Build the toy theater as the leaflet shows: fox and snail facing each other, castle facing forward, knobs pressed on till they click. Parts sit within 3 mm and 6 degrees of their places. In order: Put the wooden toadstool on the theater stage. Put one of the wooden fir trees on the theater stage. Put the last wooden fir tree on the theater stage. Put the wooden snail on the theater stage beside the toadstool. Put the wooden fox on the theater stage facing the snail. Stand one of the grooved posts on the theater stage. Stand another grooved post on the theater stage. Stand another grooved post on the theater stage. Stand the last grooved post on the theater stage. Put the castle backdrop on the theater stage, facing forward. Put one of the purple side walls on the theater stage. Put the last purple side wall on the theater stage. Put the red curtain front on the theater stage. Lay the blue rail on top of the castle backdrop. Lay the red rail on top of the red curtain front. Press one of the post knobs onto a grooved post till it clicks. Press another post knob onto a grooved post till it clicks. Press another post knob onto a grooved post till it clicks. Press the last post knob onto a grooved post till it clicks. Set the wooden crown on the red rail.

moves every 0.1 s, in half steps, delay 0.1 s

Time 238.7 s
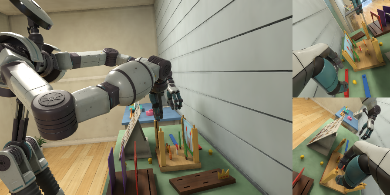C507 R508554515502600500501500600022t522537653i530579654m506579655e431527416 L543564631504599487466514593044t521475653i529410654m506410654e436469688

R457508471498460504500
R457508469498460504500
R459506469498460502500
R459506469498462502500e494490488
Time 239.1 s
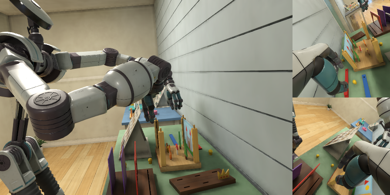C507 R499555509501600500473500596022t522537653i530579654m506579655e429526414 L543564631504599487466514593044t521475653i529410654m506410654e436469688

R459508469500462502500
R457508469500460502500
R455506469498460502500
R455504471498460502500
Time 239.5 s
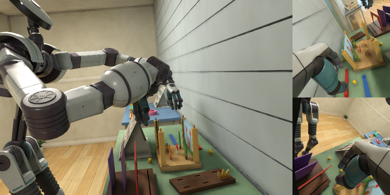C507 R491556503501600500448500586022t522537653i530579654m506579655e427525411 L543564631504599487466514593044t521475653i529410654m506410654e436469688

R455504471498460504500
R457506471498460504500
R459506471498460502500
R459508471498460502500e494482486
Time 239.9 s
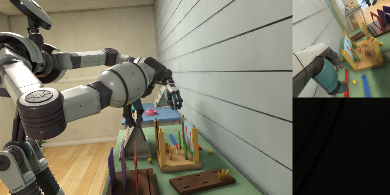C507 R482556497501600500427500568022t522537653i530579654m506579655e426524409 L543564631504599487466514593044t521475653i529410654m506410654e436469688

R457508469498460502500e493466480
R455506469498460502500e493458476
R455508473500460502500e495460478
R453512475500462502500e495462478
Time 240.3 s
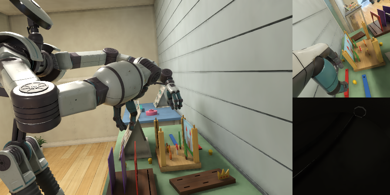C507 R473558491501600500411501545022t522537653i530579654m506579655e424518405 L543564631504599487466514593044t521475653i529410654m506410654e436469688

R453512475500462502500e493462480
R451514477498462500500e492464482
R451520479498462500500e492468484
R454526483498466502500
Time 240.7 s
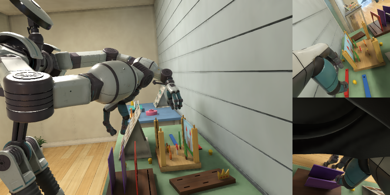C507 R464560486501600500402501520022t522537653i530579654m506579655e422511401 L543563631504599487466514593044t521475653i529410654m506410654e436469688

R460524485500470502500e494484490
R470528489500476502500e498480492
R478534489500480500500
R484540494
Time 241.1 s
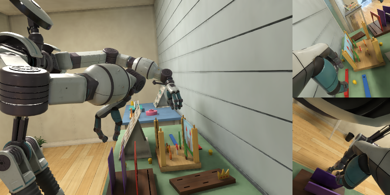C507 R456566483500600500400500500022t522537653i530579654m506579655e421507399 L543564631504599487466514593044t521475653i529410654m506410654e436469688

R490540498500494502500
R498532500
R500526500
R500514500
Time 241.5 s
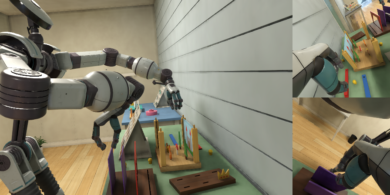C507 R454573483500600500400499496022t522537653i530579654m506579655e420509399 L543564631504599487466514593044t521475653i529410654m506410654e436469688

hold
R500500500
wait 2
R500502500
R502506500
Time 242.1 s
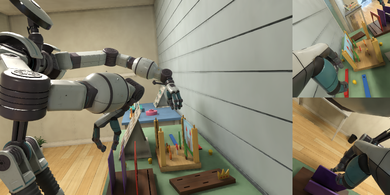C507 R454575483500600500400500496022t522537653i530579654m506579655e420510399 L543564631504599487466514593044t521475653i529410654m506410654e436469688

R504510502
R504510502
R502510502500500498500e504496502
R502510502
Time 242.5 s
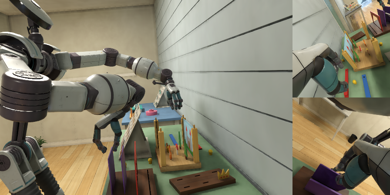C507 R455576483500600500400500496022t522537653i530579654m506579655e420510400 L543564631504599487466514593044t521475653i529410654m506410654e436469688

R502510502
R502512500
R500512498
R500512498
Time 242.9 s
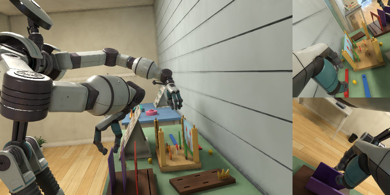C507 R455579483500600500400500496022t522537653i530579654m506579655e421510400 L543564631504599487466514593044t521475653i529410654m506410654e436469688

R500512498
R500512500
R500510500
R500510500
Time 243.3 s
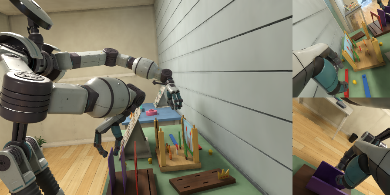C507 R455581483500600500400500496022t522537653i530579654m506579655e420511400 L543564631504599487466514593044t521475653i529410654m506410654e436469688

R500510500
R500512502
R502510502
hold
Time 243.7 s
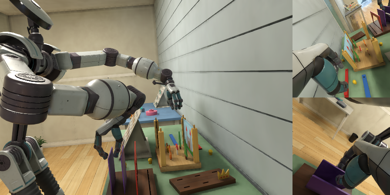C507 R455583483500600500400500496022t522537653i530579654m506579655e420512400 L543564631504599487466514593044t521475653i529410654m506410654e436469688

hold
hold
Rt500503500i500498500m500496500
Rt500504500i500496500m500495500
Rt500504500m500495500
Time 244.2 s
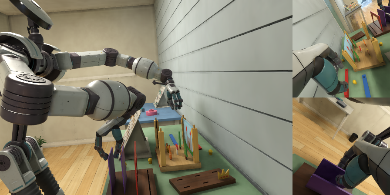C507 R455584483501600500400501496019t522538653i530578654m506577655e421512401 L543564631504599487466514593044t521475653i529410654m506410654e436469688

Rt500504500i500496500m500494500
Rt500504500i500496500m500494500
Rt500504500i500496500m500494499
Rt500504500i500496500m500494499
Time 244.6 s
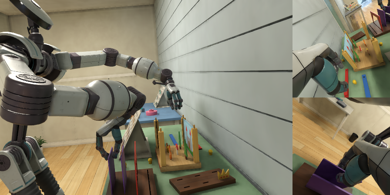C507 R455584483501600500400500496008t522543653i530573654m506570655e420512401 L543564631504599487466514593044t521475653i529410654m506410654e436469688

Rt500504500i500496500m500495500
Rt499499500i500496500m500501500
Ri500495500m500501500
Rt500501499i500497500m500499499
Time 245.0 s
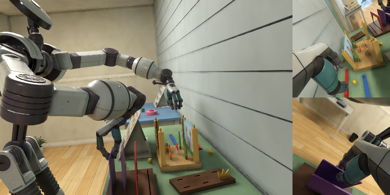C507 R455584483501600500400501496003t522545653i530568655m506568655e420512401 L543564631504599487466514593044t521475653i529410654m506410654e436469688

Rt500507498i500498499m500496499
Rt501512497i500496498m500495499
Rt501515496i500494497m500495498
Rt501513496
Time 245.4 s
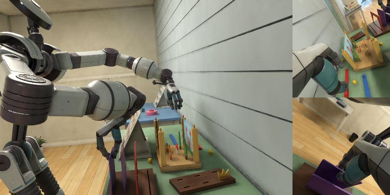C507 R455584483500600500400500496000t521546653i530567654m506567655e420512401 L543564631504599487466514593044t521475653i529410654m506410654e436469688

Ri499493497m501494497
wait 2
R500492500
R500484500
R500472500
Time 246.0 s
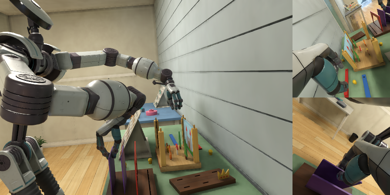C507 R455583483500600500400500496000t521547653i529567654m506567655e421512401 L543564631504599487466514593044t521475653i529410654m506410654e436469688

R500464500
R500454500
R500446502
R498438498
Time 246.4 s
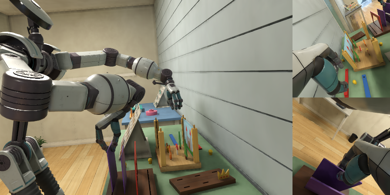C507 R455575483501600500400501496000t521547653i529567654m506566655e420510400 L543564631504599487466514593044t521475653i529410654m506410654e436469688

R498434496
R500428498e506462494
R502426502e514446496
R506422504
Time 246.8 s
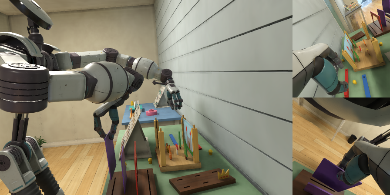C507 R455561483501600500400501496000t521547653i529567654m506566655e421505398 L543564631504599487466514593044t521475653i529410654m506410654e436469688

R506424502e514450498
R506424500e510446496
R506422498
R510424502500504502500
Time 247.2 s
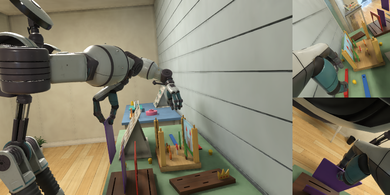C507 R456546483501600500400501496000t521547653i529567654m506566655e423494398 L543564631504599487466514593044t521475653i529410654m506410654e436469688

R516434508500510502500
R532446517500518502500e522480513
R549454527500522500500
R559460533500526500500
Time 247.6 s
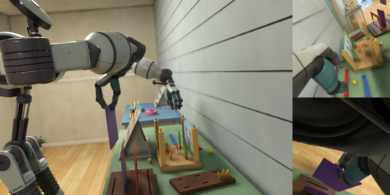C507 R461533485500600500400500505000t521547653i529567654m506566655e426488399 L543564631504599487466514593044t521475653i529410654m506410654e436469688

R561466534500528500500
R559474535500530500500
R557482533500530500500e529492521
R553492531500532498500
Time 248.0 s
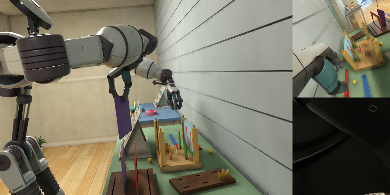C507 R473526492500600499403500524000t521547653i529567654m506566654e433487404 L543564631504599487466514593044t521475653i529410654m506410654e436469688

R551500531502532498500
R549504527502532498500
R551506525500532498500
R551504523500532498500e514498514
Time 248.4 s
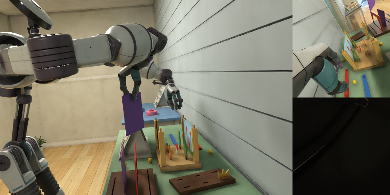C507 R483526498499600500411500545000t521547653i529567654m506566654e438486408 L543564631504599487466514593044t521475653i529410654m506410654e436469688

R549502525500532498500 L500500500
R549502527502532498500
R549504531502532498500
R551504531502532498500
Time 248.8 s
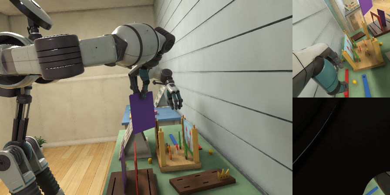C507 R493527503499600499423500564000t521547653i529567654m506566654e441486411 L543564631504599487466514593044t521475653i529410654m506410654e436469688

R551502531500532498500
R551500531500532498500i500494498m500493497
R549500533500530498500
R547498529500530498500
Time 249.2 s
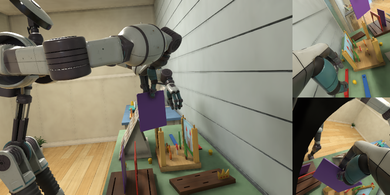C507 R504527510499600499439500579000t522547653i529567654m506566654e445487415 L543564631504599487466514593044t521475653i529410654m506410654e436469688

R547500527500532498500
R547500527502532498500
R547504529502532498500
R545504527500530498500
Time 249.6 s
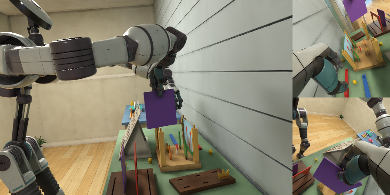C507 R513527515499600499457500590000t522547653i529568654m506565654e448488419 L543564631504599487466514593044t521475653i529410654m506410654e436469688

R545504523500528498500
R540502519500524498500
R536502519502522498500t500511496e508494510
R532502519500520498500
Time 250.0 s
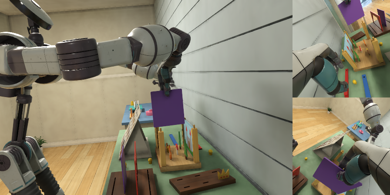C507 R522527520499600499475500597000t522547653i529568654m506565654e451488423 L543564631504599487466514593044t521475653i529410654m506410654e436469688

R528502517500520498500
R524502513500518498500
R522500511502514498500
R518500510500512498500
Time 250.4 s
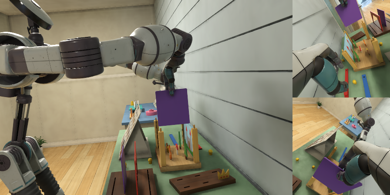C507 R527528523499600499488501599000t522547653i529567654m506565654e453487425 L543564631504599487466514593044t521475653i529410654m506410654e436469688

R514500510500510498500
R512500508500508500500
R510500506500506500500
hold
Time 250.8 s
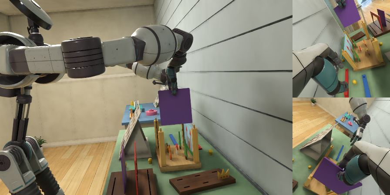C507 R531528525499600500494500600000t522547653i529567654m506565654e454487426 L543564631504599487466514593044t521475653i529410654m506410654e436469688

R502500500500502498500
hold
hold
hold
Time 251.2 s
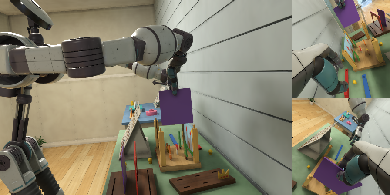C507 R531528525500600499496501600000t522547653i529567654m506565654e454487426 L543564631504599487466514593044t521475653i529410654m506410654e436469688

hold
R502502500502496500500
R504502498504494502500t499511497
R504504498506492502500
R502502498506492502500
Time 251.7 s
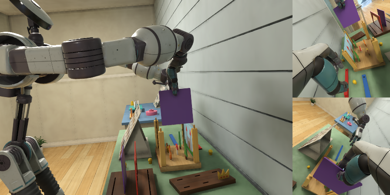C507 R531528525499600501494499600000t522547653i529567654m506565654e454488427 L543564631504599487466514593044t521475653i529410654m506410654e436469688

R500502498504490502500
R500502496504490502500
R500508498504492502500
R500512500502494502500
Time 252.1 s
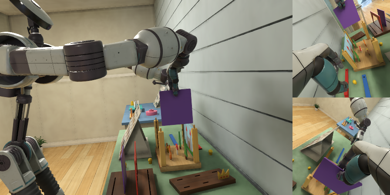C507 R532528525498600504487495599000t521547653i529567654m506565654e455489428 L543564631504599487466514593044t521475653i529410654m506410654e436469688

R502516500
R502516502e500502500
R500518502
R500516502
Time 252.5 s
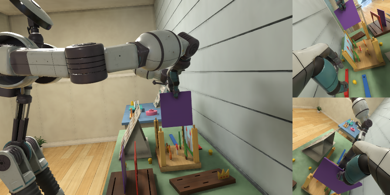C507 R532532525497600505485494599000t521547653i529567654m506565654e455491428 L543564631504599487466514593044t521475653i529410654m506410654e436469688

R500514500
R500512500
hold
hold
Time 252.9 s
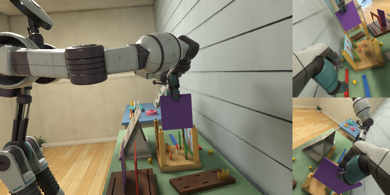C507 R532535525497600505485494599000t521547653i529567654m506565654e455492428 L543564631504599487466514593044t521475653i529410654m506410654e436469688

hold
hold
R500502500
R500504500
R498504500
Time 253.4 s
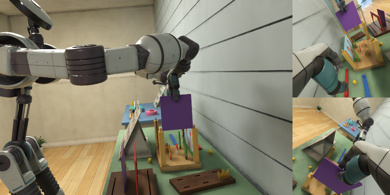C507 R532535525497600505485494599000t521547653i529567654m506565654e455492428 L543564631504599487466514593044t521475653i529410654m506410654e436469688

R498504500
hold
R500504500
hold
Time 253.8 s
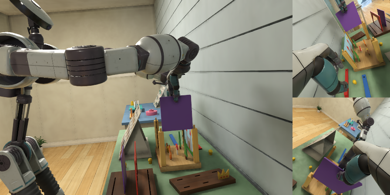C507 R531536525497600505485494599000t521547653i529567654m506565654e455493428 L543564631504599487466514593044t521475653i529410654m506410654e436469688

R500504500
R500504500
R500506500
R500506500
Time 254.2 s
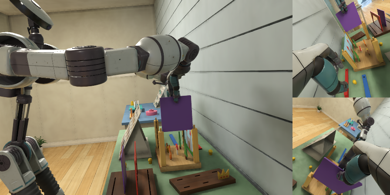C507 R532536525497600505485494599000t521547653i529567654m506565654e455493428 L543564631504599487466514593044t521475653i529410654m506410654e436469688

R500508500
R500510500
R500510500
R500510500
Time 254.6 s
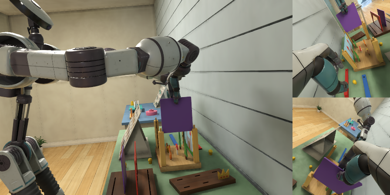C507 R532538525497600505485494599000t521547653i529567654m506565654e455494428 L543564631504599487466514593044t521475653i529410654m506410654e436469688

R500510500
R500512500
R500512500e496500498
R500512498
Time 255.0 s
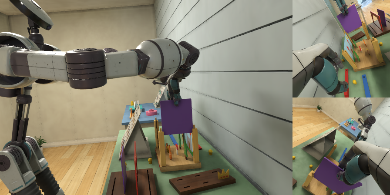C507 R532540525497600505485494599000t521547653i529567654m506565654e455495428 L543564631504599487466514593044t521475653i529410654m506410654e436469688

hold
R498504500
R500500502502500498500
hold
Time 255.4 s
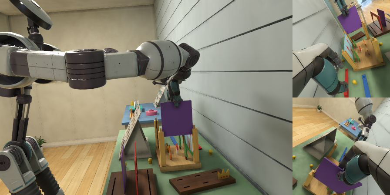C507 R531542525497600505485494599000t521547653i529567654m506565654e454495428 L543564631504599487466514593044t521475653i529410654m506410654e436469688

R500500500500500500500t498511496m501494496
hold
R500502500
R500506498
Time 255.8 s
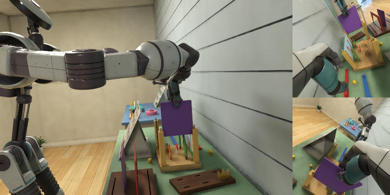C507 R532542525497600506485494599000t521547653i529567654m506565654e454495428 L543564631504599487466514593044t521475653i529410654m506410654e436469688

R500510498
R498512498
R498510500
R500510498
